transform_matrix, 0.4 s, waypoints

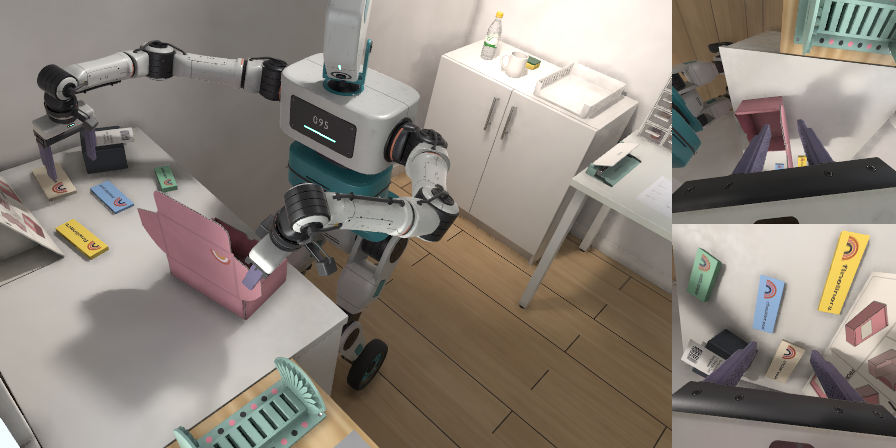R 546 -476 118, -3 -22 -97, 100 2 -4, 100. L 558 191 221, -5 -42 -91, 99 8 -10, 50. Base. Camera 1056 665 973, -63 -40 -67, -61 79 10
right matrix: -0.030 0.999 -0.031 0.546 0.974 0.022 -0.224 -0.476 -0.223 -0.037 -0.974 0.118; gripper: 0.100
left matrix: -0.114 0.992 -0.054 0.558 0.903 0.081 -0.421 0.191 -0.413 -0.097 -0.905 0.221; gripper: 0.050
base: 0.000 0.000 0.000

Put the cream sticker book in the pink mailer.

right matrix: 0.231 0.971 -0.066 0.563 0.937 -0.240 -0.253 -0.557 -0.261 -0.004 -0.965 0.089
left matrix: -0.117 0.992 -0.047 0.559 0.905 0.086 -0.417 0.191 -0.410 -0.091 -0.908 0.220
